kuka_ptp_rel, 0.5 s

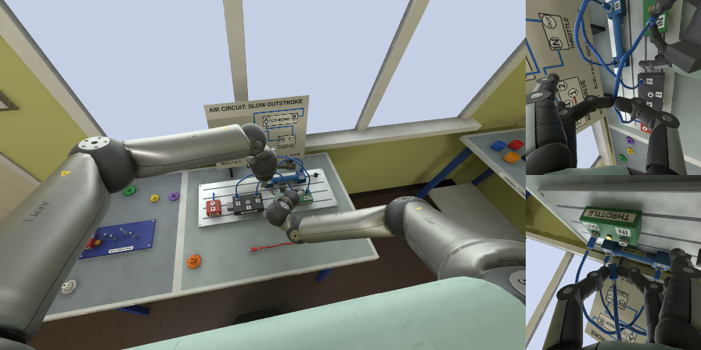R joints 43 30 -101 89 54 -84 -51, 580 -220 123, 67 -44 -60, 21 88 -42, 7, tips 0 -13 144, 23 85 142, 0 11 146, -23 86 142. L joints 79 2 -98 80 -61 -39 145, 613 -112 245, 54 -14 -83, -80 22 -56, 1, tips 0 11 129, 23 -82 143, 0 -7 131, -23 -82 143. Torso joints 925. Base. Camera 131 -15 845, 61 -11 -79, -18 -98 0

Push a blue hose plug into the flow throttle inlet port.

R: PTP_REL {A1 -9.55, A2 3.17, A3 14.99, A4 2.09, A5 -7.43, A6 10.48, A7 3.87}
R: GRIP(0.0)
R: SET_index({index_x 0.0, index_y -6.1, index_z 2.7})
R: SET_ring({ring_x 0.0, ring_y -1.2, ring_z -0.1})
L: PTP_REL {A1 -0.59, A2 -1.18, A3 -0.34, A4 -1.93, A5 1.05, A6 0.04, A7 -0.98}
